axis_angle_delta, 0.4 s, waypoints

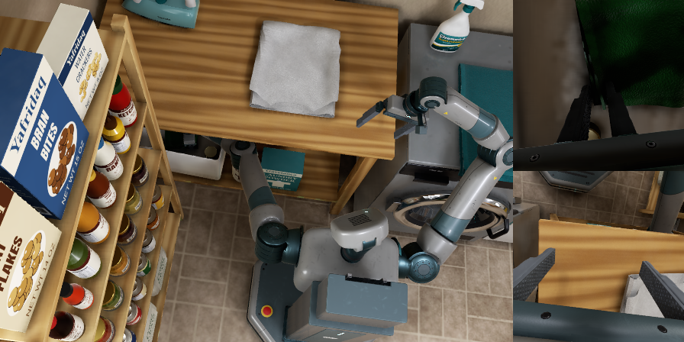R 438 -44 972, 0 31 -95, 0 95 31, 128. L 619 636 235, -1 0 -100, 98 21 -1, 22. Camera -327 325 2403, 37 0 -93, 12 -99 5

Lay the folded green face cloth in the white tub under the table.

right position: 0.0 0.0 0.0
left position: -1.6 0.3 2.7; rotation: -0.18 0.89 -0.42 4.6; gripper: 2.2
